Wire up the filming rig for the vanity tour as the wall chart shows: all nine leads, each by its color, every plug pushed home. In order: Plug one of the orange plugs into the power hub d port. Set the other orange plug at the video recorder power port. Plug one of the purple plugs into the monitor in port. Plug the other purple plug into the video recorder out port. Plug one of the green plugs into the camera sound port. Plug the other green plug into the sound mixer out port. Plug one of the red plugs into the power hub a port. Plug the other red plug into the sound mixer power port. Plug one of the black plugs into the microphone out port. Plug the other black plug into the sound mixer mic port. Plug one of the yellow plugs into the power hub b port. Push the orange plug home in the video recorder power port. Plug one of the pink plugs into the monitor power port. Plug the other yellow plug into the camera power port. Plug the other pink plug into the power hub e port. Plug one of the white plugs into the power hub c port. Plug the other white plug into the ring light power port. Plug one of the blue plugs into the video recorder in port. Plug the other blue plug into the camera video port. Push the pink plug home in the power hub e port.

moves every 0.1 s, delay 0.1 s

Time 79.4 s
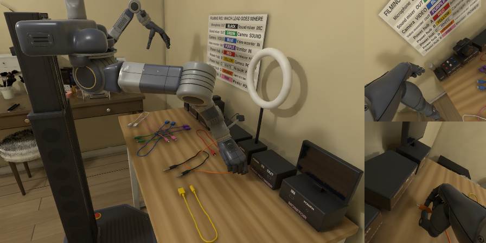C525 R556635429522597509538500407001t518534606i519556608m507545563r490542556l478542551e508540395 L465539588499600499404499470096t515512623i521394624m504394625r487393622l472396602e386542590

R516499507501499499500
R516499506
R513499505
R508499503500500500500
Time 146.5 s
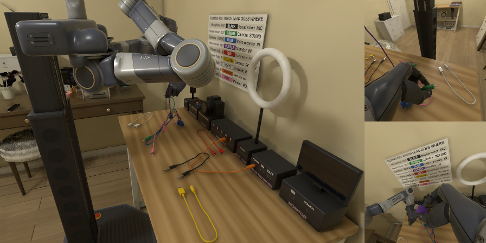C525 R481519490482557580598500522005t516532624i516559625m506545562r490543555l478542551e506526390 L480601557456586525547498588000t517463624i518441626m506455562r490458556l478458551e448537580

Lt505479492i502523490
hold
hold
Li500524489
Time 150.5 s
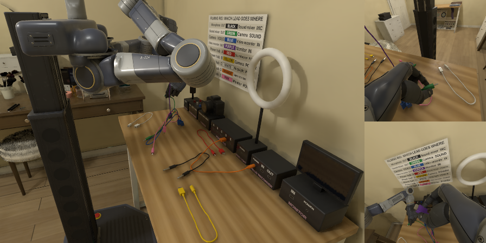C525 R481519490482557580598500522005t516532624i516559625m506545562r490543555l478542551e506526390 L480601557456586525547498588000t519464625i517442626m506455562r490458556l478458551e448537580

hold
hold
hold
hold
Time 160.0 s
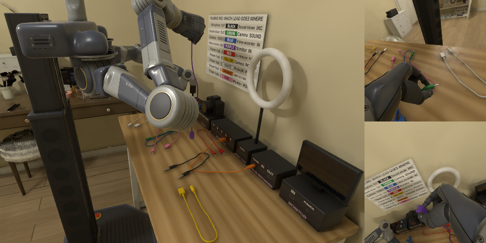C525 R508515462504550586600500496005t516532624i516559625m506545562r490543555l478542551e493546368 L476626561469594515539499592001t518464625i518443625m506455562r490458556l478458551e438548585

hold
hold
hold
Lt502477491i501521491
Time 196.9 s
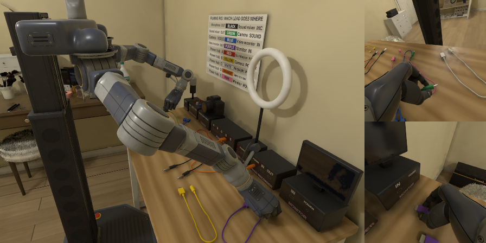C525 R569639385542587528555500417004t517534623i516561624m507545562r490543556l478542551e480552357 L476626561469594515539499592000t516464624i516442625m506455562r490458556l478458551e438547585

Rt504533484i507468483
Ri506467482
Rt504534483i507466482
hold
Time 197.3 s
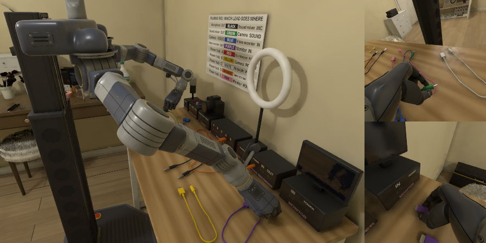C525 R569639385542587528555500417004t517533623i516561624m507545562r490543556l478542551e480552357 L476626561469594515539499592000t516464624i516442625m506455562r490458556l478458551e438547585

Rt503535483
hold
hold
hold
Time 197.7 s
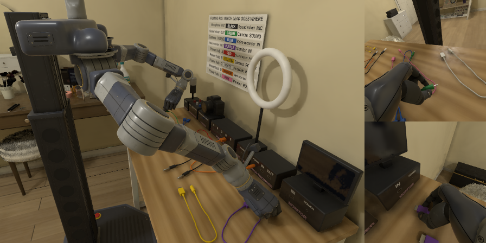C525 R569639385542587528555500417004t516533623i516561624m507545562r490543556l478542551e480552357 L476626561469594515539499592000t516464624i516442625m506455562r490458556l478458551e438547585

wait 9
Lt502478491
hold
hold
Rt502534482i507466481
hold
hold
hold
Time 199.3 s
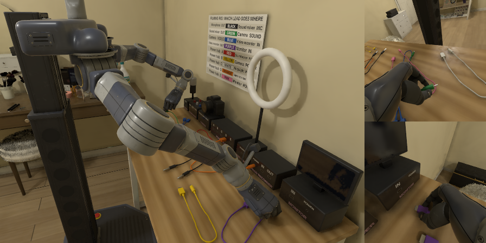C525 R569639385542587528555500417004t515534623i516561624m507545562r490543556l478542551e480552357 L476626561469594515539499592000t516464624i516442625m506455562r490458556l478458551e438547585

hold
hold
R501492500500502500500
R503486501500504500500
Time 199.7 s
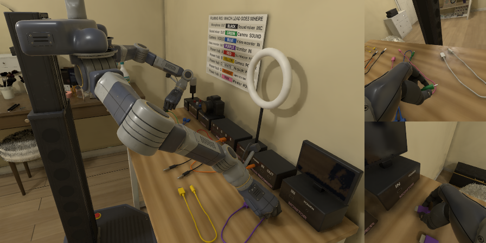C525 R569638385542587527554500416004t513534623i516561624m507545562r490543556l478542551e480551357 L476626561469594515539499592000t516464624i516442625m506455562r490458556l478458551e438547585

R504485503500506500500
R506487504500509500500t507534483
R507490505500510500500
R508493504500510500500
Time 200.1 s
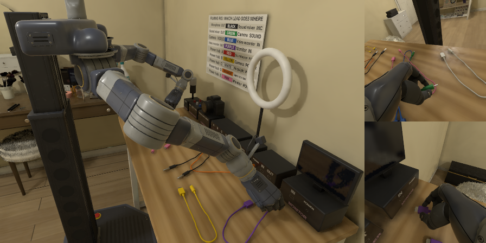C525 R572632387545587522543500410004t513534623i516561624m507545562r490543556l478542551e484549360 L476626561469594515539499592000t516464624i516442625m506455562r490458556l478458551e438547585

R509495504499511500500
R509497505499511500500
R507498504500508500500
R504498502500505500500
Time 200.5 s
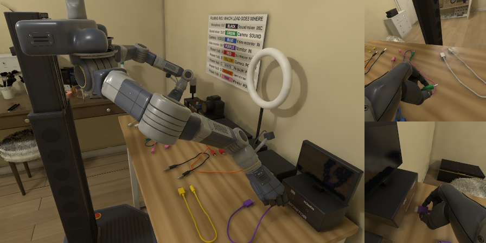C525 R576631388547587515529500404004t513534623i516561624m507545562r490543556l478542551e490551366 L476626561469594515539499592000t516464624i516442625m506455562r490458556l478458551e438547585

R501498501500503500500
hold
hold
hold
hold
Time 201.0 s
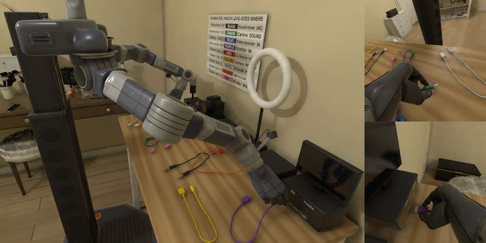C525 R577631388548587513527500404004t513534623i516561624m507545562r490543556l478542551e491551367 L476626561469594515539499592000t516464624i516442625m506455562r490458556l478458551e438547585

hold
hold
Rt508534483
hold
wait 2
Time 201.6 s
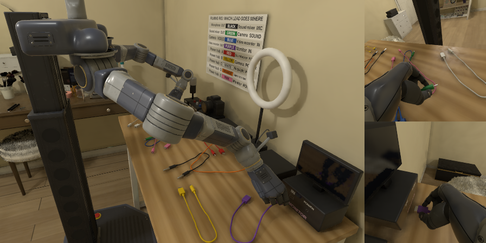C525 R577631388548587513527500404004t515534623i516561624m507545562r490543556l478542551e491551367 L476626561469594515539499592000t516464624i516442625m506455562r490458556l478458551e438547585

hold
hold
hold
hold
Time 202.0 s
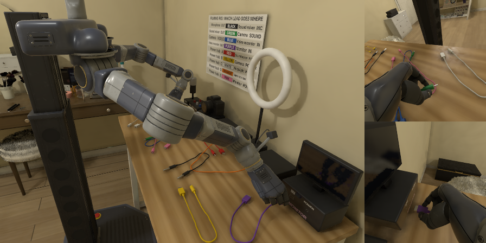C525 R577631388548587513527500404004t516533623i516561624m507545562r490543556l478542551e491551367 L476626561469594515539499592000t516464624i516442625m506455562r490458556l478458551e438547585

hold
hold
Lt501478491
hold
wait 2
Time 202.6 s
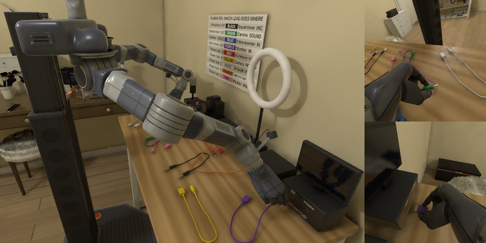C525 R577631388548587513527500404004t516533623i516561624m507545562r490543556l478542551e491551367 L476626561469594515539499592000t516464624i516442625m506455562r490458556l478458551e438547585

hold
hold
hold
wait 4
R503499501
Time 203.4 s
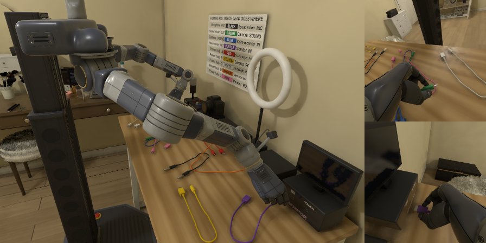C525 R577631388548587513527500404004t516533623i516561624m507545562r490543556l478542551e491551367 L476626561469594515539499592000t516464624i516442625m506455562r490458556l478458551e438547585

R507499503
R508499504
R507500503
R505499502
